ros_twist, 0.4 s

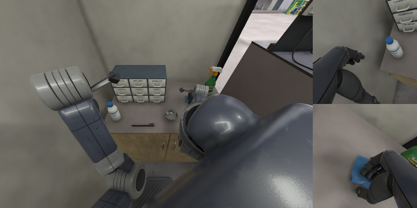R 306 -642 19, 2 -2 -100, 53 -84 2, 26, tips 15 27 124, 21 67 125, 4 68 125, -12 68 122, -27 69 109. L 424 -62 281, 0 0 -100, -100 0 0, 96, tips 15 12 123, 21 -106 124, 4 -106 125, -13 -107 122, -28 -104 102. Head -45 48. Camera 88 -58 612, 47 -47 -75, -71 -71 0

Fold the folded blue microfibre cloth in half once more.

right_twist: {linear: {x: -0.001, y: 0.002, z: -0.001}, angular: {x: 0.00, y: 0.00, z: 0.00}}
right_gripper: {position: 0.017}
right_thumb: {thumb_x: 0.001, thumb_y: 0.016, thumb_z: 0.000}
right_index: {index_x: 0.000, index_y: -0.010, index_z: 0.000}
right_middle: {middle_x: 0.000, middle_y: -0.010, middle_z: -0.002}
right_ring: {ring_x: 0.000, ring_y: -0.013, ring_z: 0.000}
right_little: {little_x: 0.000, little_y: -0.012, little_z: 0.000}
left_twist: {linear: {x: 0.000, y: 0.000, z: 0.000}, angular: {x: 0.00, y: 0.00, z: 0.00}}
left_gripper: {position: 0.096}
left_thumb: {thumb_x: 0.000, thumb_y: 0.000, thumb_z: 0.000}
left_index: {index_x: 0.000, index_y: 0.000, index_z: 0.000}
left_middle: {middle_x: 0.000, middle_y: 0.000, middle_z: 0.000}
left_ring: {ring_x: 0.000, ring_y: 0.000, ring_z: 0.000}
left_little: {little_x: 0.000, little_y: 0.000, little_z: 0.000}
head: {pan: 0.00, tilt: 0.00}
